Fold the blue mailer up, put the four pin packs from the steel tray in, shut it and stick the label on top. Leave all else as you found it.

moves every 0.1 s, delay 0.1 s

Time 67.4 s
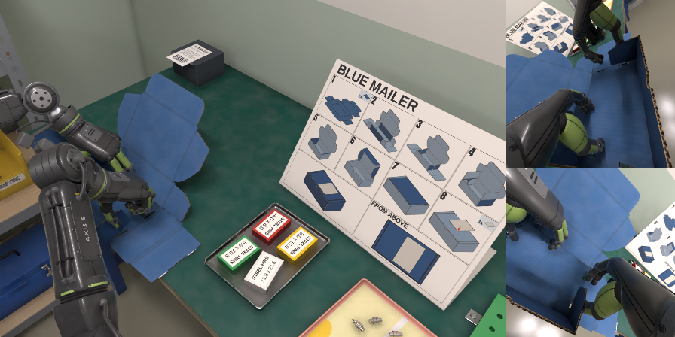C544 R438663389494600494569509572037t514521624i524572625m506573625r490540566l479539560e446646309 L419671423501600501402501522058t516493624i524420625m506419625r490459562l479460556e335622388

R478508508495500505500t502501500e500490514 Lr500500501
R481508503497500504500e501493508
R485507500498501503500e503496504 Ll500500501
R492504499t501499500e503497502 Lt499497501
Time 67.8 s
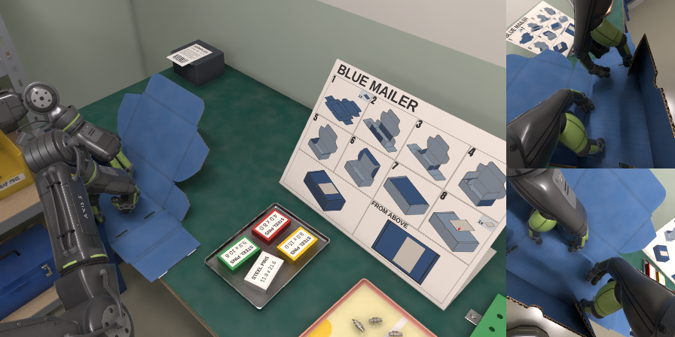C544 R429666393486598486568519571034t515523625i524572625m506573625r490540566l479539560e447641316 L419671423501600501402501522058t516492624i524420625m506419624r490459563l479460557e335621388

hold
Rt501498500
R503499500500500499500t500498500 Lt499495501i500499501m500500501
R512493499503500497500e515493497 Lt499494500i500500501r500500499l501500499
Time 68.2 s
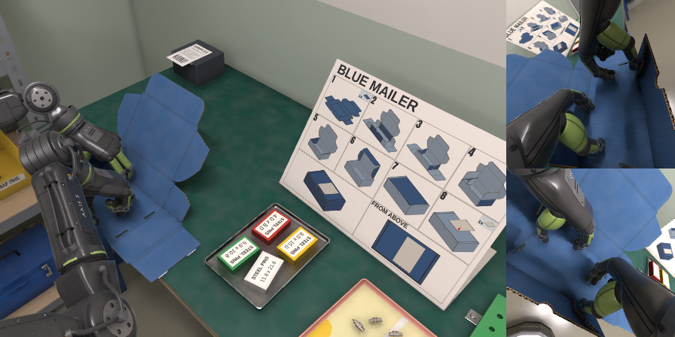C544 R427667393485598486568521570035t516522625i524572625m506573625r490540566l479539560e448640316 L419671423501600501402500522058t516492624i524420625m506419624r490459563l478460558e335621388

R522487497506500495500e525490492 Lt499493500m500501500r500500498l500500498
R529486491508499493500e527494484 Lt499492500i499501500r500500497
R531490486508499492500t499493500i500507501m500506500 Lt499493500i499500500l500500498
R534498486507500493500 Lt499494500r499499499
